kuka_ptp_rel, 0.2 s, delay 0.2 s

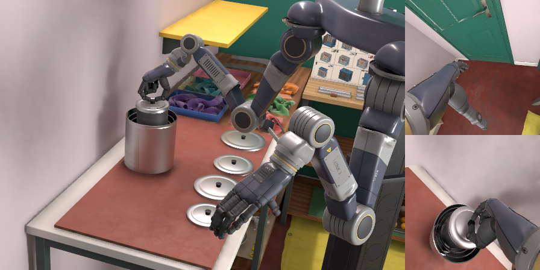R joints 49 30 2 95 21 -92 -23, 440 -507 242, 4 6 -100, 94 -33 2, 4, tips 17 33 107, 18 59 109, 7 45 63, -10 43 56, -22 42 51. L joints 34 27 -17 118 12 -107 2, 456 301 301, 0 0 -100, -98 -19 0, 96, tips 15 29 113, 21 -123 113, 4 -123 114, -13 -124 111, -29 -119 91. Torso joints 728. Base. Camera 896 1106 910, -34 -84 -42, -94 33 9

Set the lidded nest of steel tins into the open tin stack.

R: PTP_REL {A1 -0.08, A2 -1.84, A3 0.10, A4 -1.34, A5 0.07, A6 2.96, A7 -1.16}
R: GRIP(0.0)
